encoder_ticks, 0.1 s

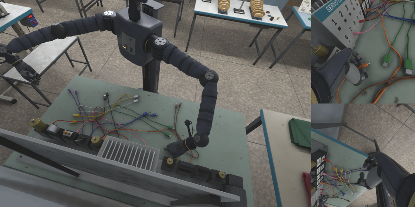R joints 87 29 -83 28 -64 99 -103, 657 -243 153, -24 91 -34, 9 -33 -94, 10, tips 18 29 107, 18 65 108, 6 43 74, -10 41 66, -22 40 59. L joints 83 92 -111 68 145 -60 -72, 380 598 5, -12 -20 -97, -88 48 1, 0, tips 18 -36 105, 19 -57 107, 6 -45 63, -10 -43 56, -22 -41 51. Torso joints 651. Base. Camera 683 678 862, -46 -34 -82, -65 76 5
3038,2375,1108,2370,1317,3169,879,10,18,29,107,18,65,108,6,43,74,-10,41,66,-22,40,59,2990,3095,787,2821,3702,1370,1224,0,18,-36,105,19,-57,107,6,-45,63,-10,-43,56,-22,-41,51,651,0,0,2048

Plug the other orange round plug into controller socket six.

3038,2376,1108,2370,1317,3169,880,11,17,28,106,18,66,108,6,44,74,-10,41,66,-22,40,59,2998,3147,815,2905,3650,1419,1317,0,20,-52,96,22,-41,97,6,-45,63,-10,-43,56,-21,-41,51,651,0,0,2048
